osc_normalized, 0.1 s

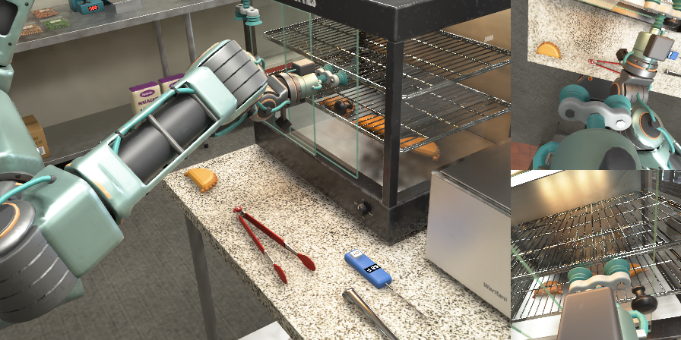R 749 116 1201, 100 1 0, 1 -100 0, 0. L 601 202 1329, 0 0 -100, 0 -100 0, 40. Camera 80 -806 1652, 39 77 -51, 87 -49 -9

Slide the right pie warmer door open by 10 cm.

[0.000, 0.001, 0.000, 0.000, 0.000, 0.000, 1.00, 0.000, 0.000, 0.000, 0.000, 0.000, 0.000, -1.00]
